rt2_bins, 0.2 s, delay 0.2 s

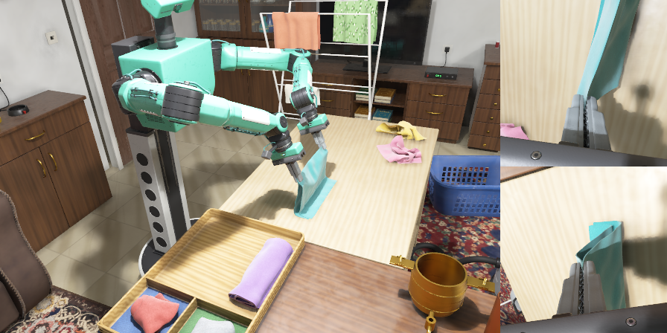R 630 -115 935, 41 0 -91, -91 0 -41, 2. L 632 137 935, 41 0 -91, -91 0 -41, 2. Base. Camera 1060 -1191 1668, -43 75 -51, 88 46 -7

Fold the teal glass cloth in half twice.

0 118 129 118 129 121 128 255 118 128 118 127 120 128 255 128 128 128
